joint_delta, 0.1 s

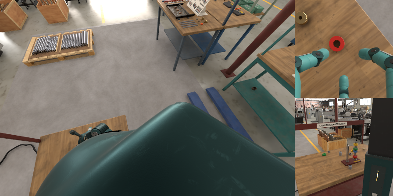R joints -2 -9 115 46 -74 98, 429 101 146, 39 11 -91, -20 -96 -20, 61, tips 0 -39 153, 33 19 153, -33 19 152. Torso joints 812. Base. Camera 73 -52 889, 30 -38 -87, -78 -63 0

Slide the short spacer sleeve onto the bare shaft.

R420487496492538529501t500500500i500500500m500500500 B500500500
